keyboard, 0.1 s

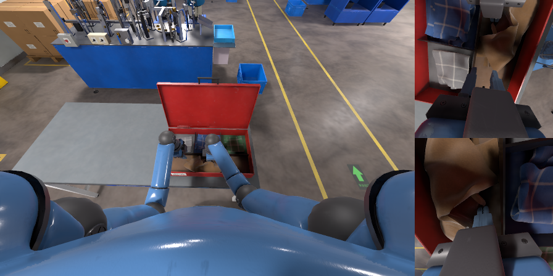R 11 851 360, -6 100 -7, -3 7 100, 2. L -139 764 361, 21 97 10, -2 11 -99, 33. Base. Head 0 58. Camera 1671, 0 85 53, 100 0 0

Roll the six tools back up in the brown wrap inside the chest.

R> r1 x2
